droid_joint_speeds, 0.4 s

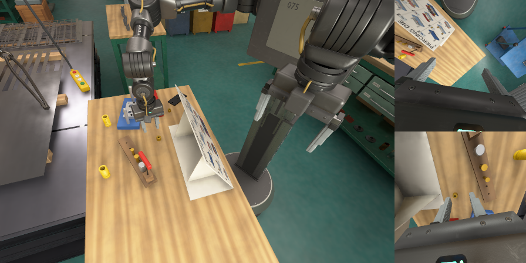R joints 85 37 -109 87 -68 -3 -107, 541 -316 1018, 0 0 -100, 92 -39 -1, 42. L joints 122 17 -103 97 -83 30 168, 510 132 1342, 0 0 -100, 0 100 0, 110. Torso joints 947. Base. Camera 845 163 1635, -52 -40 -76, -67 74 6

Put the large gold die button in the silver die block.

[-0.21, 0.23, -0.03, 0.18, 0.17, -0.20, 0.10, 0.62, 0.00, 0.00, 0.00, 0.00, 0.00, 0.00, 0.00, 0.00, 0.000, 0.000, 0.000, 0.000]
